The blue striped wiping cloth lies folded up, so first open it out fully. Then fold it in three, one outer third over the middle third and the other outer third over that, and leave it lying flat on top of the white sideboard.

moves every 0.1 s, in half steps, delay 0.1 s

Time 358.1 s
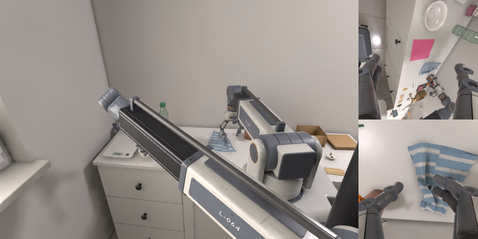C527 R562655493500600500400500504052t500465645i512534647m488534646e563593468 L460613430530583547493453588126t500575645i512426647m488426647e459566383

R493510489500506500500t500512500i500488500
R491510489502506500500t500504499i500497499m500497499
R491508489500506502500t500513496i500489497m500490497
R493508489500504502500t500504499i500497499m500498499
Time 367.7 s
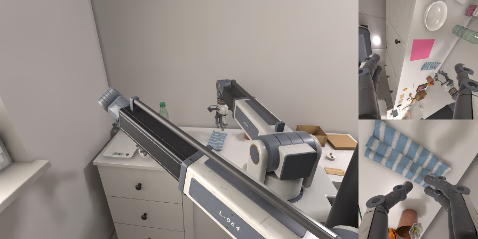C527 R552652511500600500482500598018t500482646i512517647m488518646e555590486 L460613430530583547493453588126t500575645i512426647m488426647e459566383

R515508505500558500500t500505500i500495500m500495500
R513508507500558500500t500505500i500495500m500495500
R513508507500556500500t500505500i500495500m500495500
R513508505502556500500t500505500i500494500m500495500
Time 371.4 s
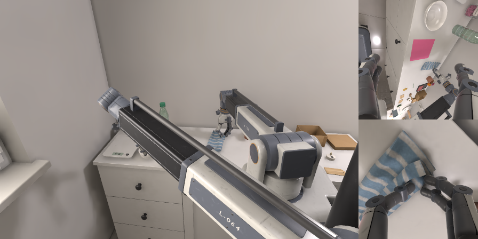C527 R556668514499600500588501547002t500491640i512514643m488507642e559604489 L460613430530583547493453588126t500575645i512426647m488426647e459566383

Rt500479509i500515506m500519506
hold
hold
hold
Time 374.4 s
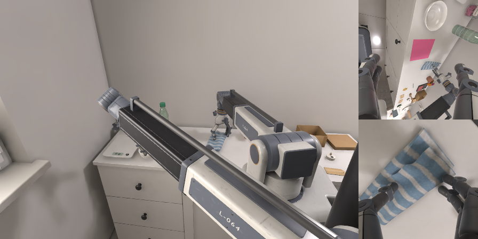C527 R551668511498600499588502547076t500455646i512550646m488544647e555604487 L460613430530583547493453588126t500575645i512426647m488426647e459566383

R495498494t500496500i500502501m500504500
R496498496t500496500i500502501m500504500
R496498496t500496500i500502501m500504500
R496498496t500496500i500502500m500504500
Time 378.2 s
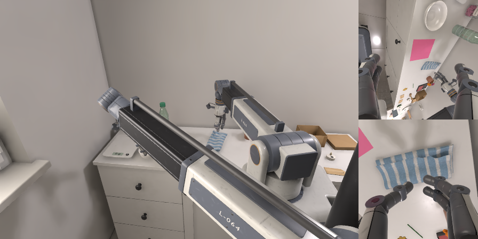C527 R547651505498600501545500589013t500485643i512515645m488514645e552589479 L460613430530583547493453588126t500575645i512426647m488426647e459566383

R510510517504432500500t500494504i500503503m500504503
R508512515504434500500t500504499i500497499m500497499
R508512515504434500500t500494503i500504502m500505502
R510510515504432500500
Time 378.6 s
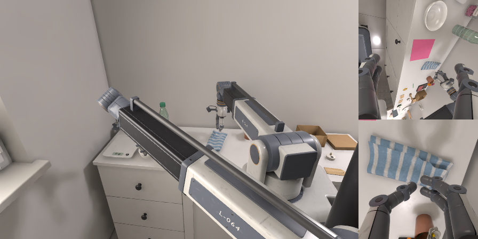C527 R549654509496600502491497600005t500489644i512511645m488510645e555593483 L460613430530583547493453588126t500575645i512426647m488426647e459566383

R510510517504432500500
R510512517506434499500
R510512515506434499500
R510510515506434499500
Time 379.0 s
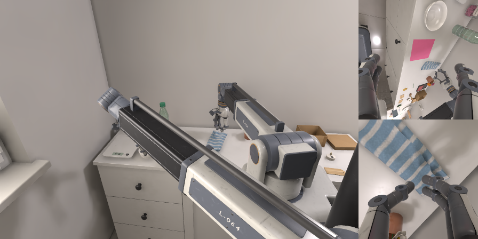C527 R551657513495600503450495587012t500485645i512514647m488514647e557594486 L460613430530583547493453588126t500575645i512426647m488426647e459566383

R510510517506432499500
R507508513504448500500
R502502504502474500500
hold
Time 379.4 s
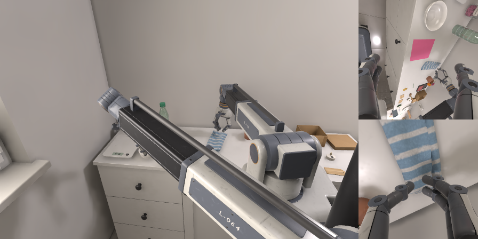C527 R553660517493600504416492554012t500485645i512514647m488514647e559597489 L460613430530583547493453588126t500575645i512426647m488426647e459566383

hold
hold
R502512500
R502528498
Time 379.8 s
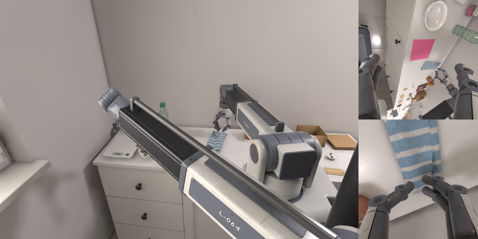C527 R553660517493600504415492553012t500485645i512514647m488514647e559597489 L460613430530583547493453588126t500575645i512426647m488426647e459566383

R502536498
R500532498t500497500i500503500m500503500
R498520498500500498500
R498506500t500496500i500504500m500504500
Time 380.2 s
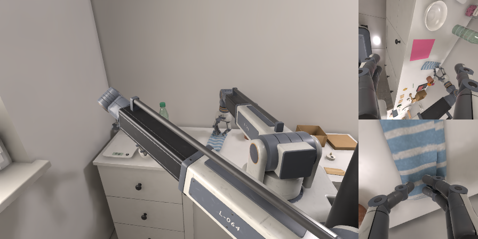C527 R553667517493600504416492553013t500484645i512515647m488514647e559603489 L460613430530583547493453588126t500575645i512426647m488426647e459566383

R498500500500500498500t500495500i500503500m500504500
R496498500t500494501i500504500m500504500
R494498503498500498500t500492501i500504500m500504500
R496498502t500491501i500504500m500504500
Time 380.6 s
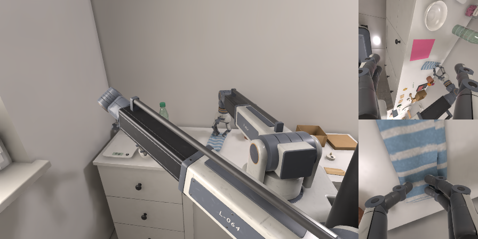C527 R552668517495600504415494553021t500481645i512519647m488519647e558604490 L460613430530583547493453588126t500575645i512426647m488426647e459566383

R496498502t500490501i500504500m500505500
R496498500500500498500t500491501i500504500
R496498500t500490501i500505500m500505500
R496500500t500491500i500505500m500505500
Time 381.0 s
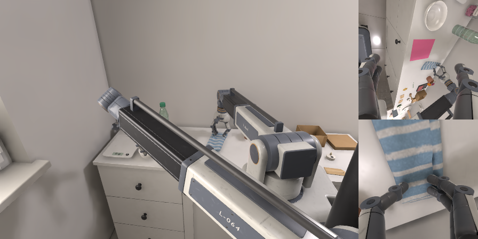C527 R551668518496600502415495553033t500473645i512523647m488524647e556603491 L460613430530583547493453588126t500575645i512426647m488426647e459566383

R496500500t500491500i500505500m500505500
R496498500t500493500
R496498500500500500500
Ri500503500
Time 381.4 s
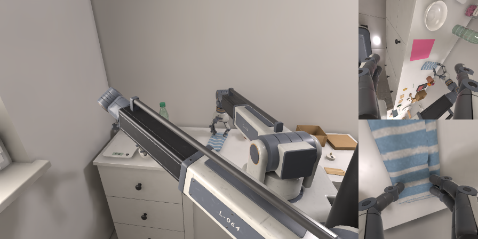C527 R550668518497600502415496553044t500466645i512527646m488528647e555603492 L460613430530583547493453588126t500575645i512426647m488426647e459566383

Rt500503500i500497500m500496499
Rt500512498i500492498m500490498
R502496498t500520496i500487497m500485496
R500478496t500519495i500487496m500486496
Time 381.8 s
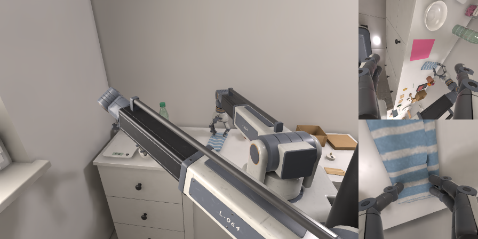C527 R550668518497600502415496553040t500468645i512525646m488526646e555604492 L460613430530583547493453588126t500575645i512426647m488426647e459566383

R499456492t500510497i500492498m500492498
R491444473500498500500t500495502i500506502m500506502
R483444451500494498500t500475506i500526505m500526505
R475450432500490498500t500464505i500537504m500537504
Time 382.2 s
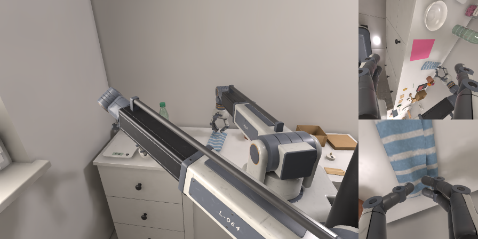C527 R549661516497600502415496552014t500483641i512514643m488514643e554598490 L460613430530583547493453588126t500575645i512426647m488426647e459566383

R470458421498490498500t500469502i500532501m500532501
R469464415498490498500
R467464415498490498500
R469462417498488498500
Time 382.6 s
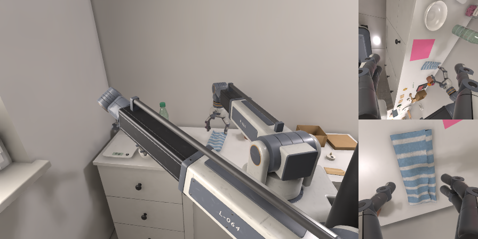C527 R543652501498600501411498546084t500448646i512550647m488550647e549590475 L460613430530583547493453588126t500575645i512426647m488426647e459566383

R470464419498488498500
R473470428498492498500
R478474444498494498500
R489484469
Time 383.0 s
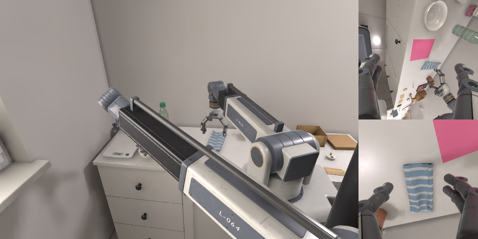C527 R536645484500600501408499539089t500446646i512552646m488553646e544585459 L460613430530583547493453588126t500575645i512426647m488426647e459566383

R497494488500498500500
hold
hold
R499486490t500497500i500503500m500503500
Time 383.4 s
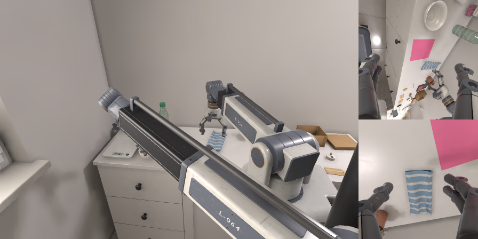C527 R535643480500600500407500538089t500446646i512552646m488553646e542584456 L460613430530583547493453588126t500575645i512426647m488426647e459566383

R496478480t500489500i500511500m500511500
R493474475t500480500i500518501m500518501
R493474475500498500500t500482500i500518500m500518500
R493474475
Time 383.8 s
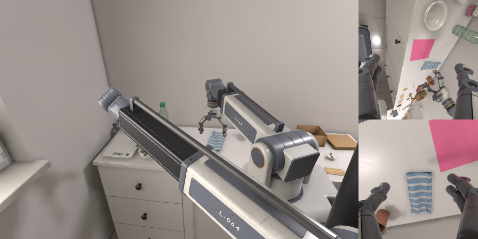C527 R534640477500600500407500538109t500436646i512562647m488562647e542581453 L460613430530583547493453588126t500575645i512426647m488426647e459566383

R493474475t500496499
R494474477
R496474476500498500500
R495476474
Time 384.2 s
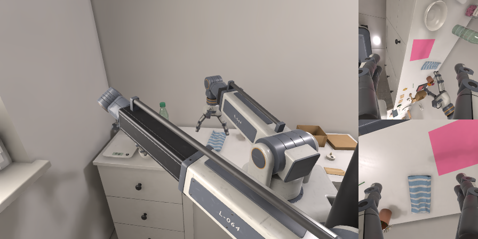C527 R532635472500600501407500537126t500425646i512574646m488574647e541578449 L460613430530583547493453588126t500575645i512426647m488426647e459566383

R493474475
R494474477
R494474477498498500500
R494474477
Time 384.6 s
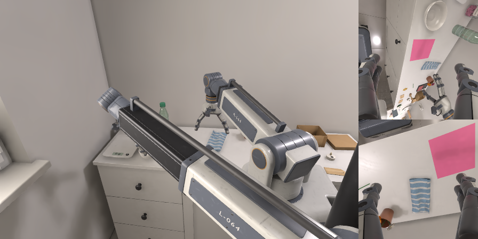C527 R531630468500600501407500536126t500425645i512574646m488574647e540574444 L460613430530583547493453588126t500575645i512426647m488426647e459566383

R494474477496498498500
R494474477494498499500
R494476479
R497484486
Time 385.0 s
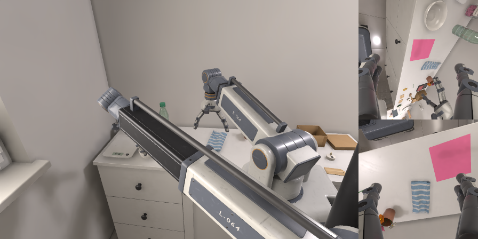C527 R529625463501600498406502534126t500425645i512574646m488574647e538570442 L460613430530583547493453588126t500575645i512426647m488426647e459566383

R499494494498500498500
hold
R500498498500500500500
hold
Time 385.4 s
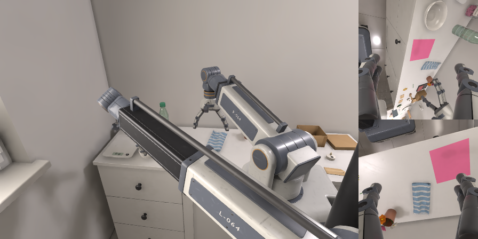C527 R529623461502600496406503534126t500425645i512574646m488574647e537569441 L460613430530583547493453588126t500575645i512426647m488426647e459566383

hold
hold
hold
hold
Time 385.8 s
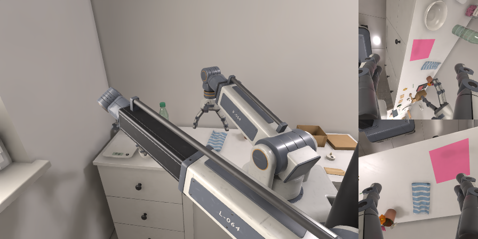C527 R529623461502600497406503534126t500425645i512574646m488574647e538569441 L460613430530583547493453588126t500575645i512426647m488426647e459566383

hold
hold
hold
hold
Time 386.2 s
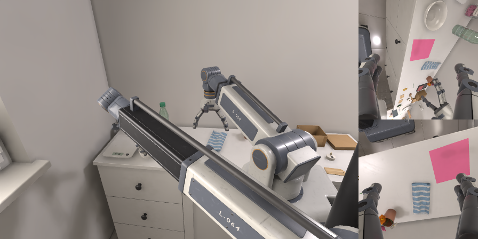C527 R529623461502600497406503534126t500425645i512574646m488574647e538569441 L460613430530583547493453588126t500575645i512426647m488426647e459566383

done
